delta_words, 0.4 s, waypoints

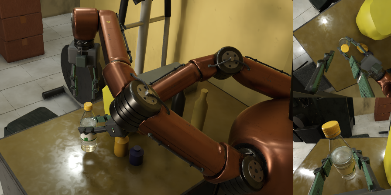R -145 869 1006, -79 47 41, 46 1 89, 61. L -156 706 994, -1 100 0, 100 1 -9, 53. Camera 989, 5 58 81, 100 -9 0

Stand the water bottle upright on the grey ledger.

R right 0 tipaway 0 close 8 L left 31 up 37 near 61 tipaway 0 open 5
